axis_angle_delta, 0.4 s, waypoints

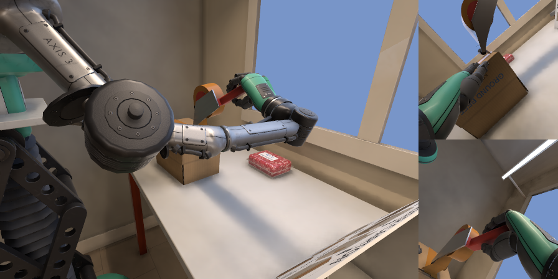R 476 -233 349, 26 92 -31, -4 33 94, 16, tips 13 32 124, 23 62 125, 5 64 126, -12 55 120, -28 60 109. L 348 41 127, 46 -15 -88, -83 29 -48, 30, tips 55 -104 74, 27 -144 96, 4 -154 101, -17 -145 97, -40 -123 85. Base. Camera 39 -647 435, 61 72 -34, 77 -64 1

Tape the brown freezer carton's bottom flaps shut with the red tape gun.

right position: 0.3 -2.9 -1.1; rotation: -0.42 0.90 -0.11 8.2; gripper: 0.1; thumb: 0.8 3.2 -1.3; index: -0.3 -1.8 -0.8; middle: 0.0 -1.4 -0.7; ring: 0.0 -0.2 -0.1; little: 0.0 0.0 0.0
left position: -0.2 0.0 -0.8; rotation: 0.18 0.98 -0.04 2.3; gripper: 2.7; thumb: 0.0 0.0 0.0; index: 0.0 0.6 0.6; middle: 0.0 0.2 0.0; ring: 0.1 0.4 0.4; little: 0.0 0.2 0.2
base: 0.0 0.0 0.0
